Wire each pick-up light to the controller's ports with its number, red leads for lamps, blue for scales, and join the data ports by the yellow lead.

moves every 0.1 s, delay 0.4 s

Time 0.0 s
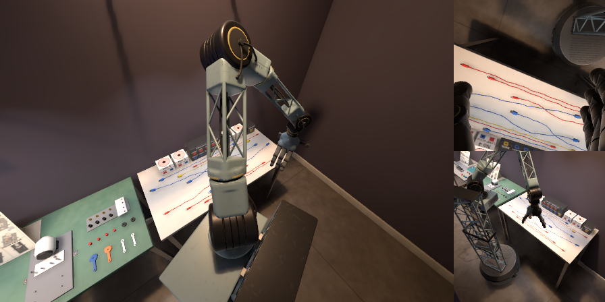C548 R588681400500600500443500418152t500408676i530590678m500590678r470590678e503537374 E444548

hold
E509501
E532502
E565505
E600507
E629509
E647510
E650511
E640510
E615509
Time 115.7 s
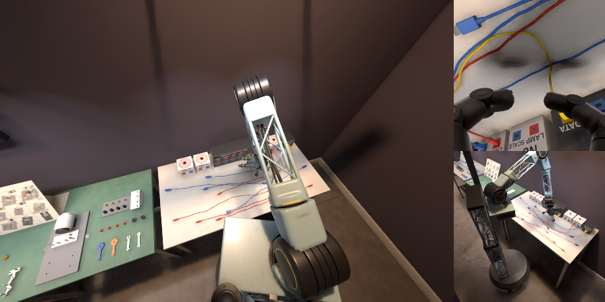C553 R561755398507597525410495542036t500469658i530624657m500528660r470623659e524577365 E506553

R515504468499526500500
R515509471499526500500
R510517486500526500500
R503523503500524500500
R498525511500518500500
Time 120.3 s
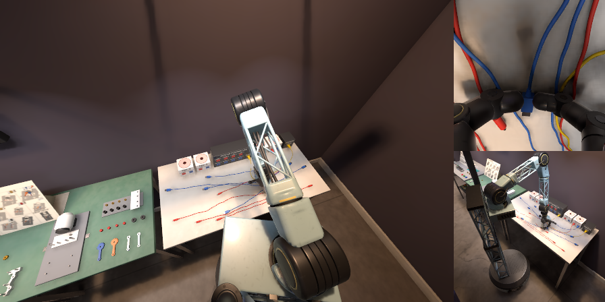C553 R572773375522597510481494598010t500481656i530619662m500514659r470615665e524594371 E506553

Ri500514486r500516488
Ri500505495
Ri500499501
Ri500497503r500501499
Rr500502498
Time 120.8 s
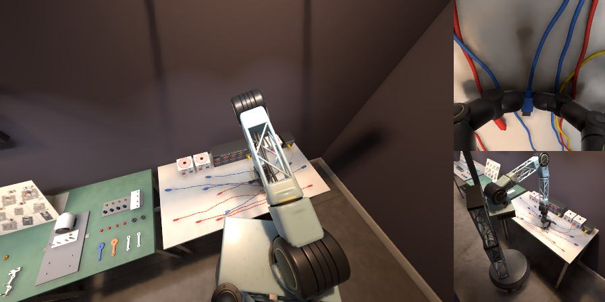C553 R572773375522597510481495598010t500481657i530627654m500514659r470621660e524594371 E506553

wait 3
R500491500500497500500
R500478500500493500500
R499465501500486500500
R497460501500481500500
R491457504500476500500
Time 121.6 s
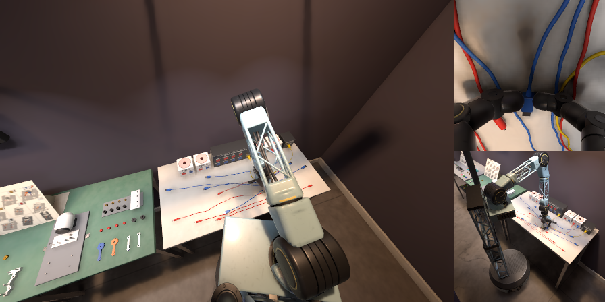C553 R572773375523597509480495598010t500481657i530626655m500514659r470625657e524593371 E506553

R486457508500474499500
R478462512500474499500e486464478
R470470517499474500500e486470480
R464480520499474500500e486479483
R461487523499474499500e485486486
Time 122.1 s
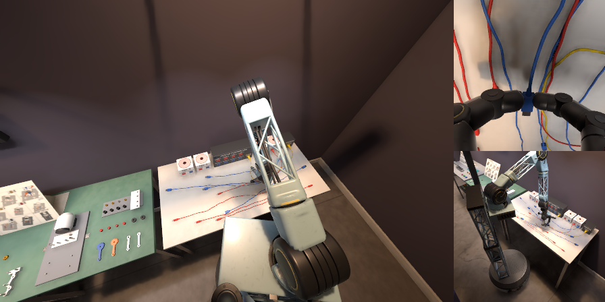C553 R569754376519597516452495587009t500481657i530626655m500514659r470625657e522574363 E506553

R459494523500474499500e487493491
R458498524500474500500e490497494
R459503525500474500500e493502498
R459506525500474500500e495505501
R461510525500474500500e497510505
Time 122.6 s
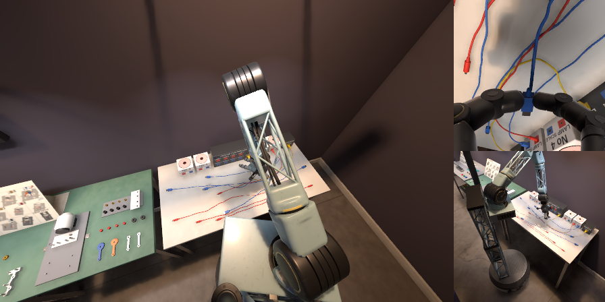C553 R553743386511597522418497557009t500481657i530626655m500514659r470625657e515564355 E506553

R463515525500473500500
R469523525500473500500
R473528524500474501500
R481533521500475501500
R486534519501477501500
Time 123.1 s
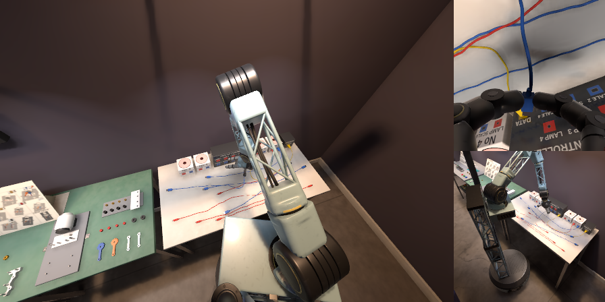C553 R532746398501597524401497514009t500481657i530626655m500514659r470625657e512568356 E506553

R492532514501483500500
R495526511501488500500
R498515506
R500506502500498501500
R500500500
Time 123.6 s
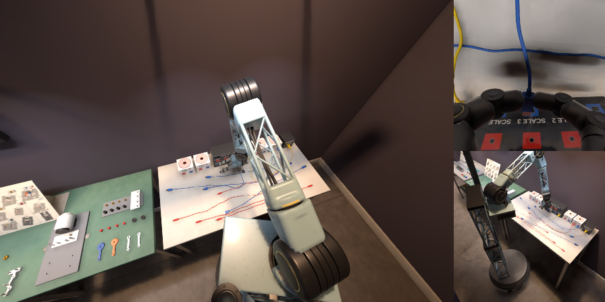C553 R520762409490597522405498469009t500481657i530626655m500514659r470625657e515583365 E506553

hold
hold
R500499504500499500500
R500498508500498499500
R500498511
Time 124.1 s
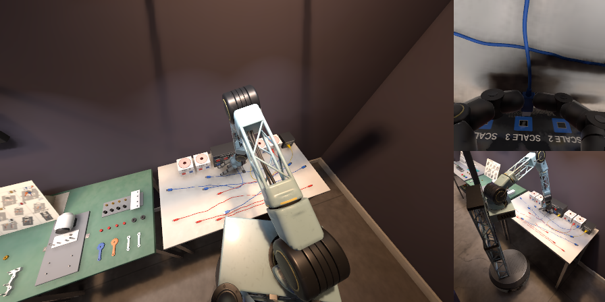C553 R519766411489597521407497464009t500481657i530626655m500514659r470625657e516587367 E506553

R499499509500499500500
R498499508
R498499507
R499500506
R499500505
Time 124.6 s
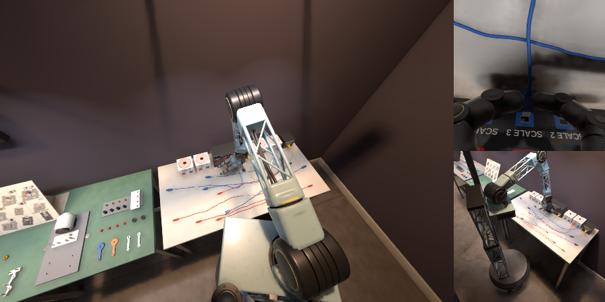C553 R519766414489597521408498462009t500481657i530626655m500514659r470625657e521587368 E506553

R499500504
R499499504
R499499503
hold
hold
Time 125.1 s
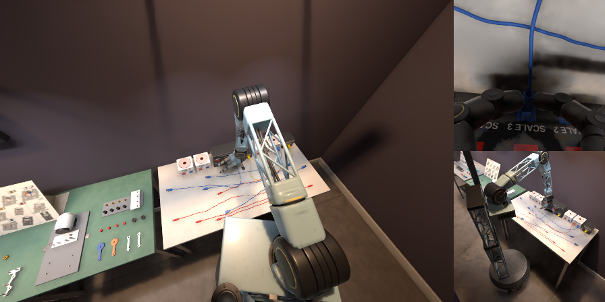C553 R518766417489597521408497462009t500481657i530626655m500514659r470625657e527587370 E506553

R498501504500498500500
R497501506500496500500
R497501509
R496500509
R495500510
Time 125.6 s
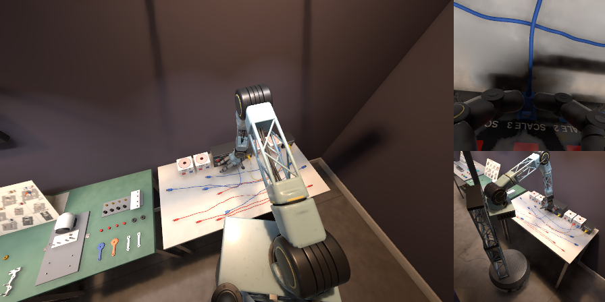C553 R518766418489597521408498461009t500481657i530626655m500514659r470625657e529587370 E506553

R495500511
R495501511
R495501511i500499501r500505495
Rr500506494
hold
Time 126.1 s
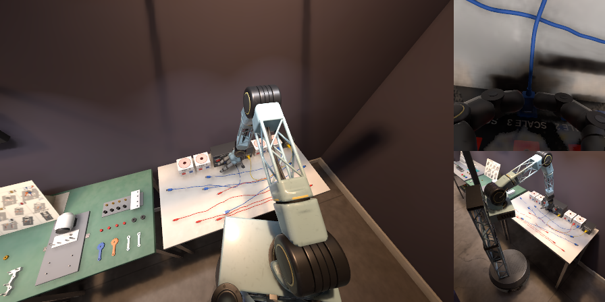C553 R517766420488597520409497459010t500482657i530626655m500514659r470625657e538588373 E506553

R496501505r500504496
R498500501
R499501498
R500501497
R500501497
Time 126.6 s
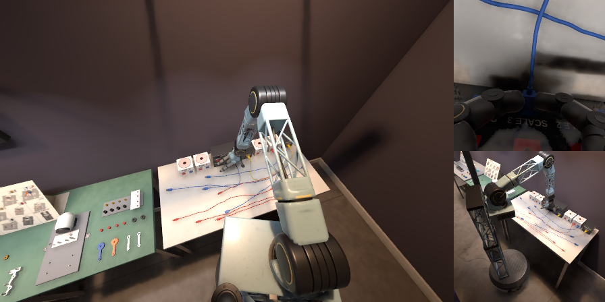C553 R517766421488597520410498457010t500482656i530626656m500515659r470629653e538589373 E506553

R500501497r500496504
Rr500496504
hold
hold
Rt500509496m500485492r500499501
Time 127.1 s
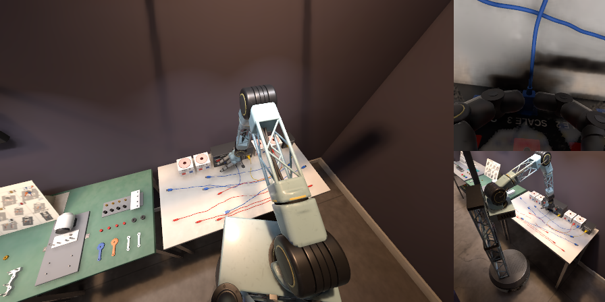C553 R517766420488597521409498458009t500482657i530625656m500514660r470630652e532588371 E506553

R500501498500500500500t500500499m500499500r500501500
Rt500499500m500500501
R500500498501500500500m500501500
Rt500499499
R500500500501500500500t500499500m500500499
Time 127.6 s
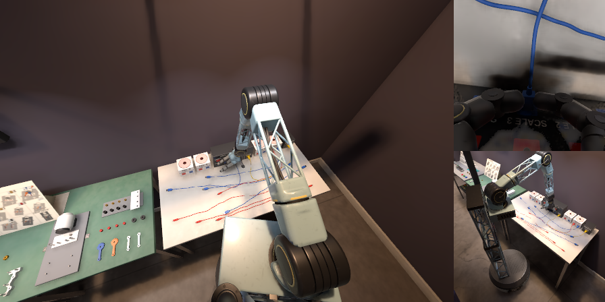C553 R517766420488597521409497458010t500481657i530625656m500514660r470628653e533588371 E506553

R501499500501500500500t500495500m500504499
Rt500491500m500510499r500499501
R500499495499499500500t500489501m500515499r500498502e517496503
R501497494497499499500t500493501m500510500r500497502e545495509
R503493497497499499500m500504500r500498502e560494510
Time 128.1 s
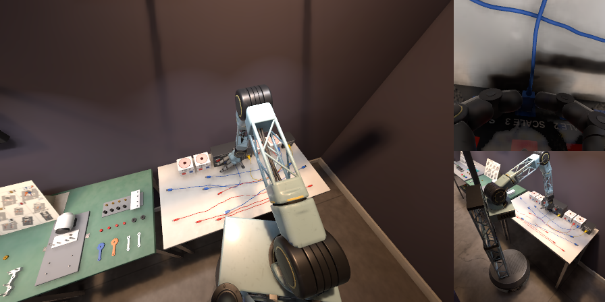C553 R517766420487597522409498458014t500479657i530625656m500517660r470628654e526588370 E506553

R502493498497499498500e567499509
R500494495497498498500r500503497e573505508
R500491495496497498500t500501500r500501499e573510506
R497486491494492498500e566508502
R492484483492487497500r500502498e552506499
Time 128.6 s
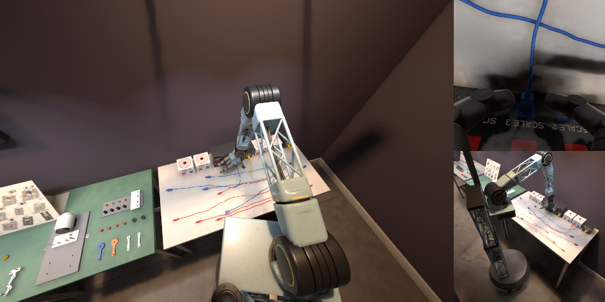C553 R517764418488597519410498457037t500469658i530625656m500529660r470623659e543586373 E506553

R483485475492481497500i500499500r500502498e531505499
R474487469493477496500e511504500
R468491466495474497500
R465495465497473498500
R464497465498472499500i500501500r500503497
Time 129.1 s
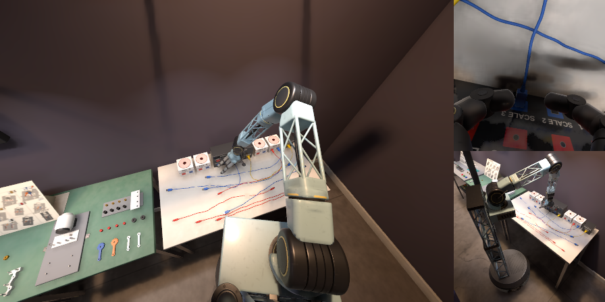C553 R515758413492599509417498445036t500470658i530625656m500529660r470623658e570589374 E506553

R463499465498472499500
R463500465499472499500
R463501466499473499500e475505502
R463502466499473500500e476507502
R463504467499473501500e478511503
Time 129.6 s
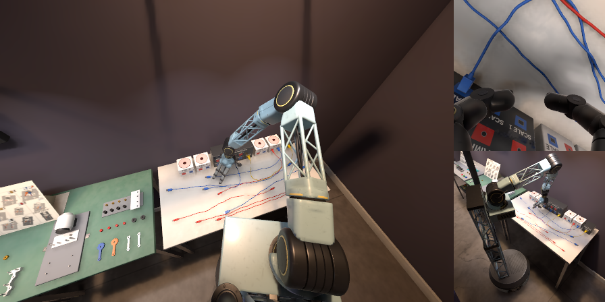C553 R500755395494600500450497413036t500470658i530626656m500529660r470623659e564589374 E506553

R464506467499473502500e478512503
R464508468499473504500e481515503
R467513471499474507500e488519504
R474519476498477510500e502530507
R482522484497482511500
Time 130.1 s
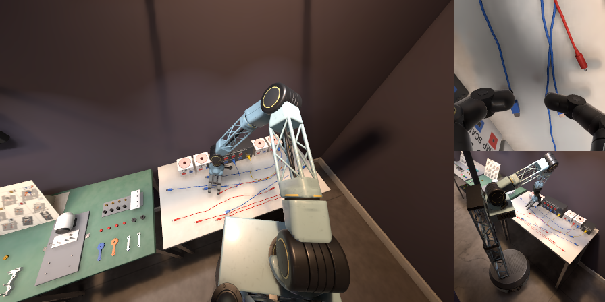C553 R481756378495600496496496400036t500470658i530625657m500529660r470622659e551593375 E506553

R492522492496489511500
R498516497497495508500
hold
R500501500
hold
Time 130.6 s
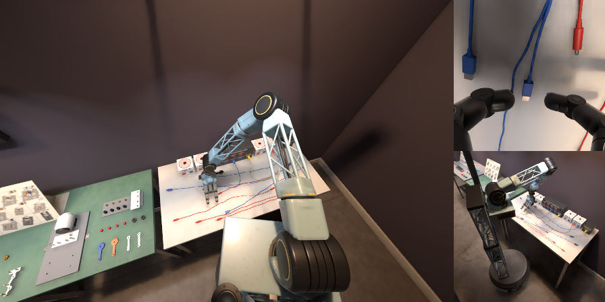C553 R467764366484598490536496407036t500470658i530625657m500529660r470622659e552607378 E506553

hold
hold
R500500500r500502498
R499501500t500503500m500497500
R499502500t500505500m500496500
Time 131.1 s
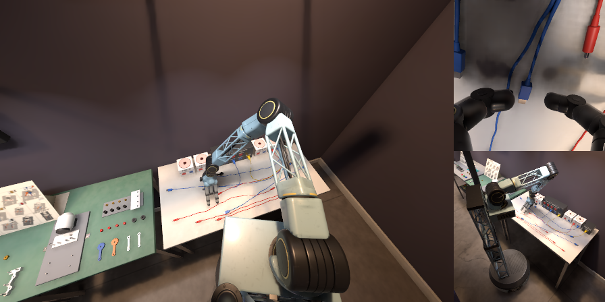C553 R467767366480597487538496408036t500470658i530625657m500529660r470622659e555610379 E506553

R500504500499499500500m500496500
R500505500m500496500
R500507501t500500499i500499500m500498499
R499508501500500501500t500505497i500497503m500490496r500500499
R499508500t500501500i500500499m500499501r500503497
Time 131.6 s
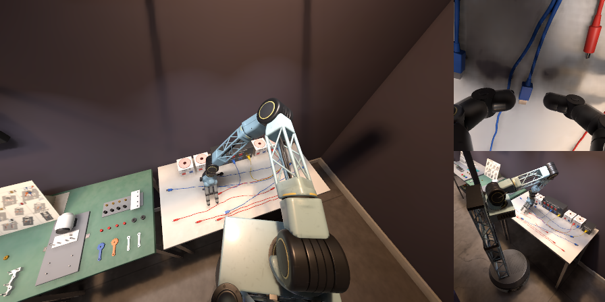C553 R467768366479597487538496408030t500473658i530625657m500526660r470621660e555611379 E506553

R500506499t500501500i500499500m500497500r500503497
R501503496500499500500t500506498i500496503m500491497r500501499
R502501493t500499501i500503497m500502501r500505496
R502500491500498500500t500499501i500503498
R502500492500498500500i500506495r500505496
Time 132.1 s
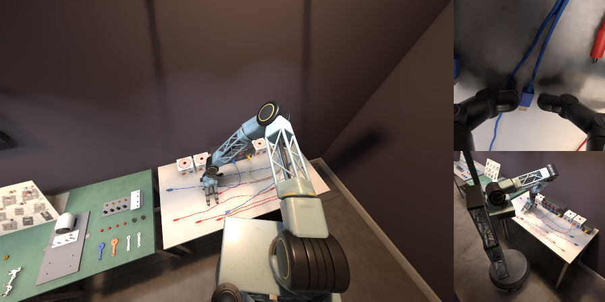C553 R467771366479597486539495408021t500476657i530623659m500520659r470619662e555614379 E506553

R501501494500498500500i500506495r500505496
R501502497i500504496r500503497
hold
R500501500i500502498r500502498
hold
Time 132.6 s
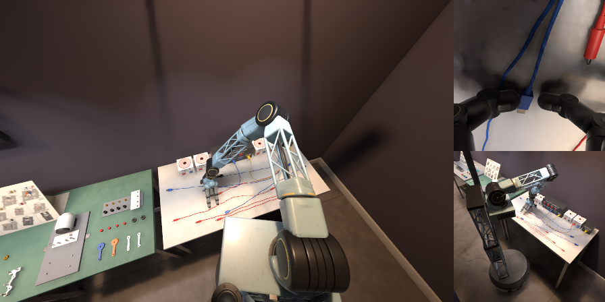C553 R467772363479597485541495409022t500476658i530621660m500522660r470622659e553614379 E506553

R500501500500500500500i500503496
Ri500505495
Ri500506494
Rt500503500i500503497m500497500r500502498
R501501500t500505500i500501499m500495500
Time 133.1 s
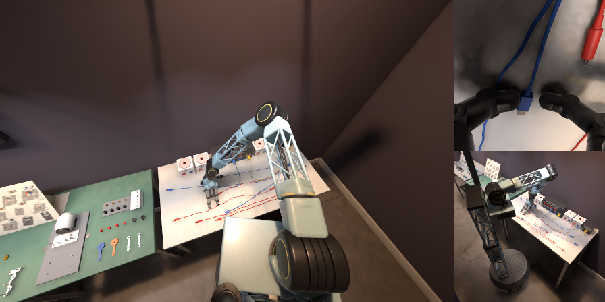C553 R467772362480597485542495409023t500476657i530623659m500522660r470623659e553614379 E506553

R501502500
Rt500503501m500495500
R501502500t500503501m500495500
Rt500501499i500501499m500494497r500502498
R501503499t500509495i500498502m500483490r500499501
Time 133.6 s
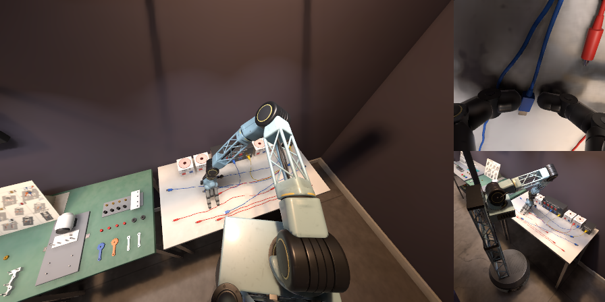C553 R468773362480597485541495409016t500479657i530623658m500518660r470622660e553614379 E506553

Rt500516491i500494505m500474483r500496503
R500503500t500517491i500491508m500473483r500493506
Rt500517491r500492506
Ri500491507r500492506
Rt500517490i500489508m500473482r500492505
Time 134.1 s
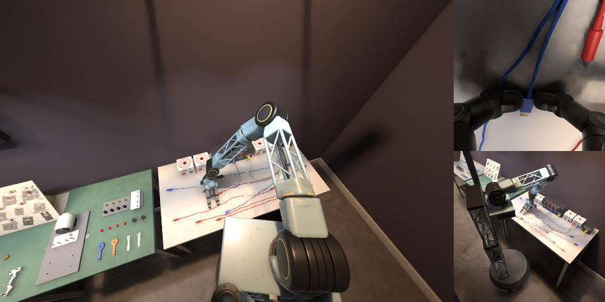C553 R468773362480597485541494409010t500481656i530623659m500514659r470620662e553614379 E506553

Rt500518490i500489508r500493504
Rr500494503
Rr500493504
Ri500505496m500472482r500509494
Ri500510492r500516489
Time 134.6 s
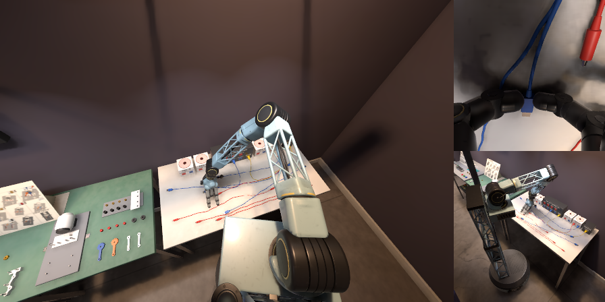C553 R468773362481597484542493409010t500481657i530617664m500514659r470607670e554615379 E506553

Ri500511490r500516489
Ri500512489r500515488
Ri500504496
Ri500499501
Ri500496504
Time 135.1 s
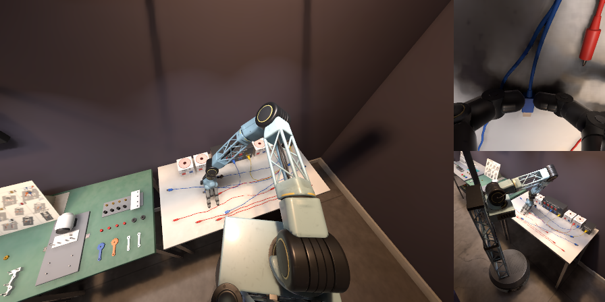C553 R468773362480597484541494409009t500482657i530622660m500515659r470617663e553615379 E506553

hold
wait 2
R500495501500501500500
R500486501500503500500e507489499
R500474501500506501500
R502467500500509501500
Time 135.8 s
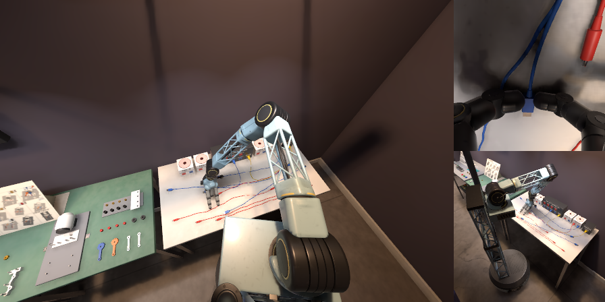C553 R468773362480597485541495409009t500482657i530624658m500515659r470626656e553614379 E506553

R504459502500513500500
R506457503500517500500
R511454507500519500500e514453488
R517456510500519500500
R525461515499518500500
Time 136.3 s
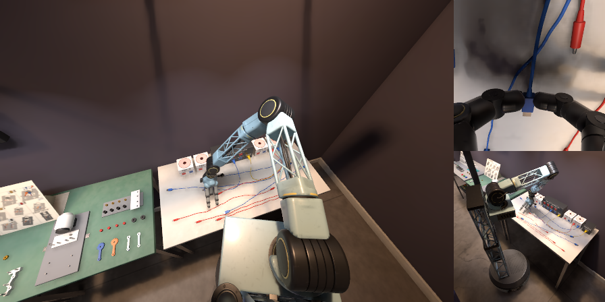C553 R468762363478597487532495406009t500482657i530622660m500515660r470626656e555601377 E506553

R529468519499518500500
R535477522500518500500
R539484524500518500500
R541491525500518500500e527484490
R542495526500519500500e526489491
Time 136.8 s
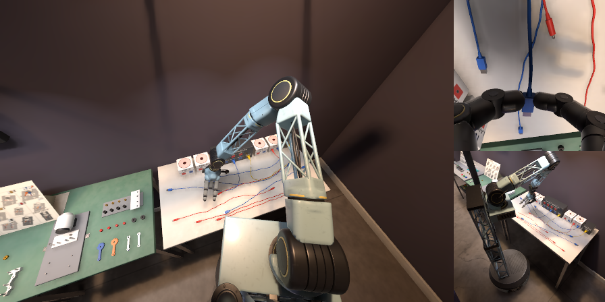C553 R476740368475597495501495400009t500482657i530622660m500515660r470626655e565579371 E506553

R542499527500519500500
R541501526500518500500
R541503527500518499500
R541505527501518499500e516497495
R540508527501518499500e515501497
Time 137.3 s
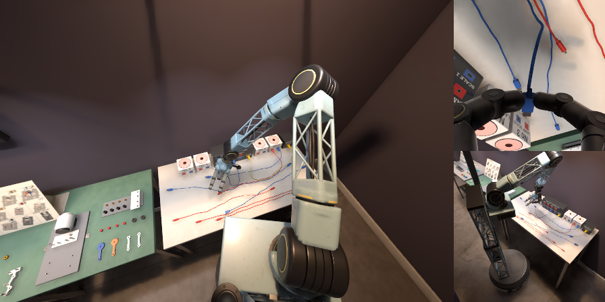C553 R496734380475597503468495405009t500482657i530622660m500515660r470626655e578571365 E506553

R539510527501518500500e513505499
R538513528500519500500
R536517528500519500500
R533524527500518499500
R528529527501518499500
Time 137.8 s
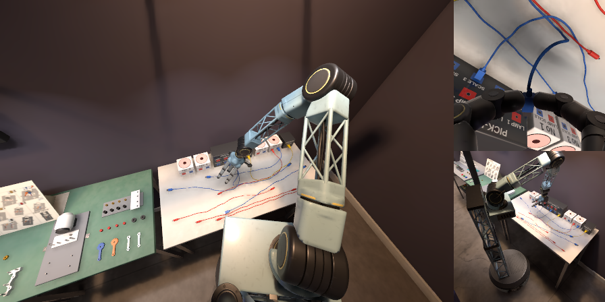C553 R516737394478597511440495420009t500482657i530622660m500515660r470626655e586570363 E506553

R520534526501518499500e510533511
R512536522501518500500
R506536518501516500500
R502533514501513499500
R499527510501508499500
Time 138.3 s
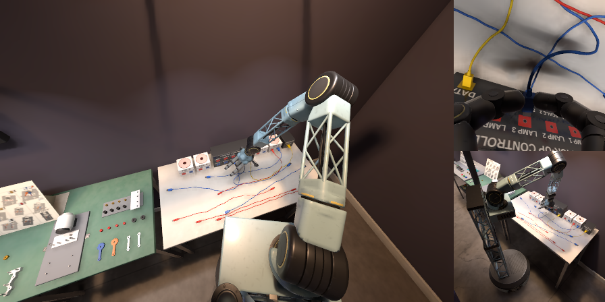C553 R532748408483597517418495443009t500482657i530622660m500515660r470626655e591581366 E506553

R497521507501504500500
R499511504501502500500
R499504501
hold
hold
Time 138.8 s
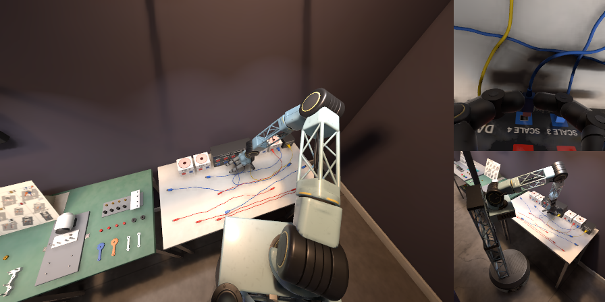C553 R535765416487597520407496463009t500482657i530622660m500515660r470626655e593598371 E506553

hold
R500499504500499500500
R499497507500498499500
R498497510500498499500
R497498509
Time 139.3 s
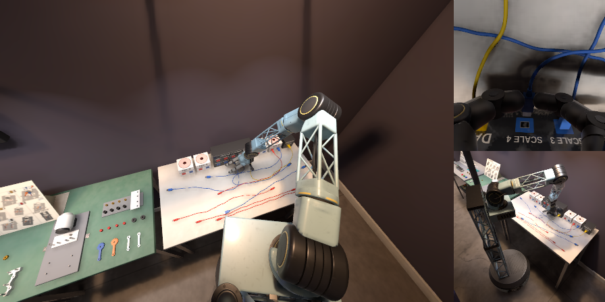C553 R534767416488597521407496464009t500482657i530622660m500515660r470626655e594599371 E506553

R498499508500499500500
R498499507
R498500505
R498500504
R499500504
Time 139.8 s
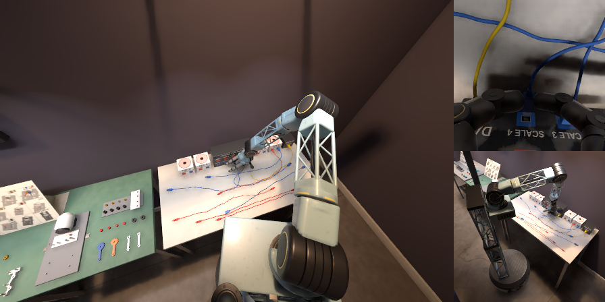C553 R533766420488597521408497462009t500482657i530622660m500515660r470626655e589598372 E506553

R499500504
R499500504
hold
hold
hold
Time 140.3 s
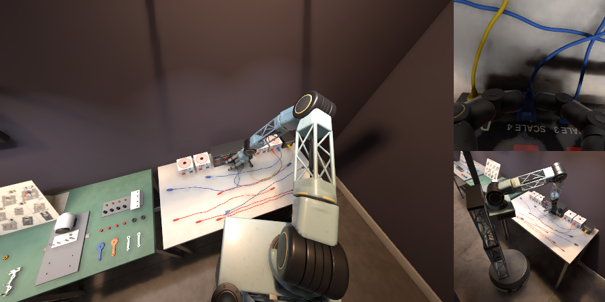C553 R532766422488597520408497461009t500482657i530622660m500515660r470626655e588598373 E506553

R498500503500498500500
R496500505500496500500
R495500507
R494500509
R494500511500499500500
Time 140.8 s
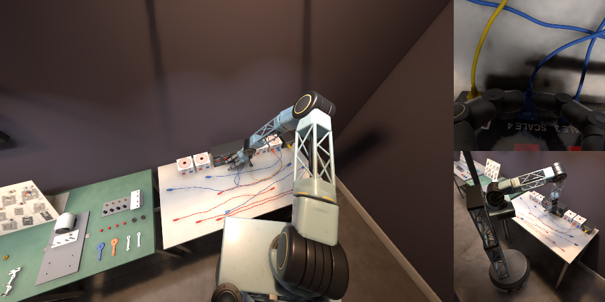C553 R532766423488597520408497461009t500482657i530622660m500515660r470626655e588599373 E506553

R494500511
R494500511
R494500512
hold
hold
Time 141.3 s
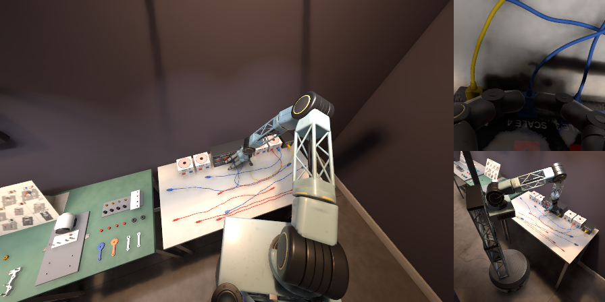C553 R531766425487597520409497458010t500482657i530622660m500515660r470626655e587599374 E506553

R495500507r500501498
R497500503r500503497
R498500500r500501499
R499500499r500501498
R499500499r500499501
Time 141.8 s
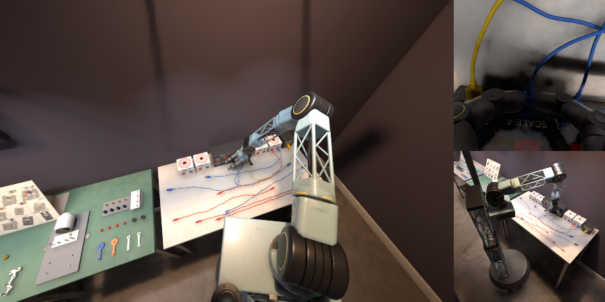C553 R531766426487597520409497458010t500482657i530622660m500515660r470626655e587599374 E506553

hold
hold
Rt500509495m500484492r500499501
Rt500500501m500499500r500499500
R499501499501500500500t500499500m500500501
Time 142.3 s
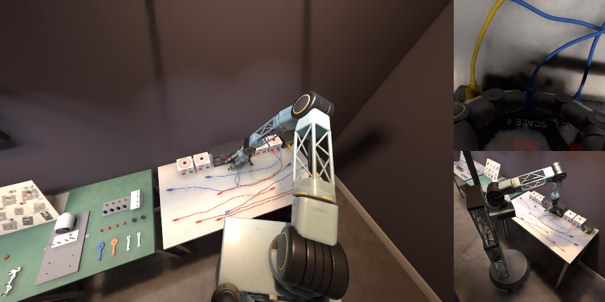C553 R532766425487597520409497458010t500482657i530622660m500515660r470628653e587598373 E506553

Rm500501500e502501500
Rt500499499r500501499
R500501500501499501500t500499499m500501499
R500500500t500495500m500505499
R500497499t500490501i500501499m500510499r500501500
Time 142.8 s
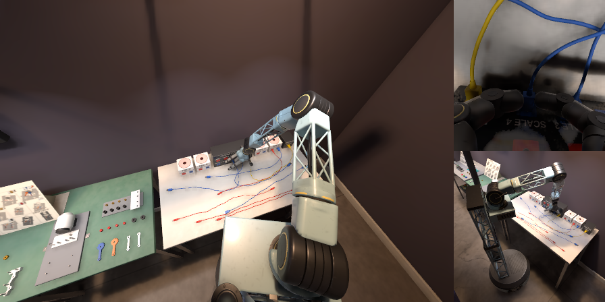C553 R531766425487597521409497458013t500480658i530622660m500516661r470625655e587598373 E506553

R501489494500499500500t500488501i500502498m500512500r500499501
R500482486500497500500t500490500m500511500r500498502
R492477474500493500500t500494501i500502498m500506501r500498502
R481478464500489500500
R466483459499486500500t500499500i500501499
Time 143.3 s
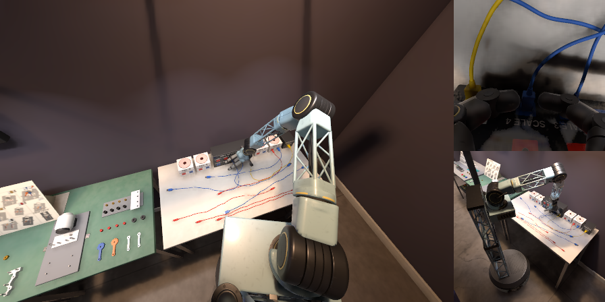C553 R532765424486597522410497457029t500472658i530622659m500525660r470627654e588597372 E506553

R455489459499484500500r500499501e484492501
R447494463499483500500
R444498466499483500500
R441500471499484500500
R439502474499484500500
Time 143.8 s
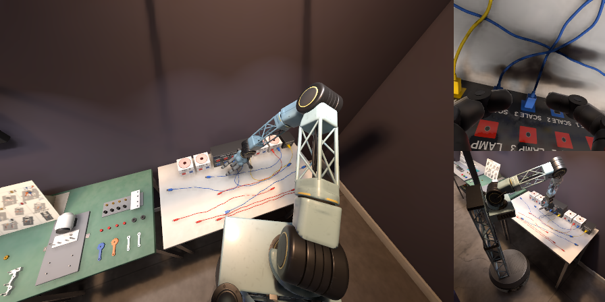C553 R517755405482597518422497438041t500467657i530624657m500531660r470625656e586588370 E506553

R438504479499484500500e446503506
R439508484499484500500e443506505
R442514490499484500500e445513504
R450520497499486500500
R467524500499490500500
